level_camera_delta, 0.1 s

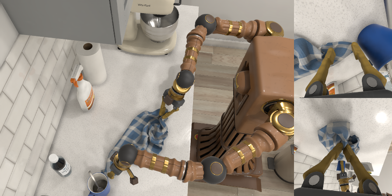R 80 1038 536, -37 88 -30, 63 0 -78, 3. L -123 1083 301, -29 96 2, -59 -17 -79, 48. Camera 1118, 0 86 51, 100 0 0

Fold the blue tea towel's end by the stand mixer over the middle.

R500500500500500500503 L499496503507499504497
